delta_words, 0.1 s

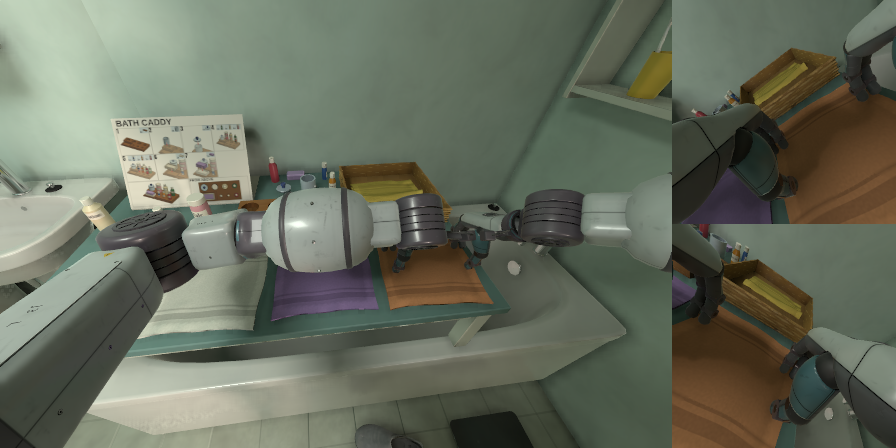R 346 488 436, 0 100 2, -6 -2 100, 50, tips 22 23 153, 30 93 154, 6 93 155. L 154 485 423, 0 100 1, 6 1 -100, 51, tips 22 -22 153, 30 -93 154, 6 -93 154. Base. Head -6 41. Camera 526, 0 66 75, 100 0 0

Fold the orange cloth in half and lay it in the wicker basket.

R down 3 open 1t500499500i500501500m500500500 L left 2 down 3t500500500i500500500m500500500 B500500500
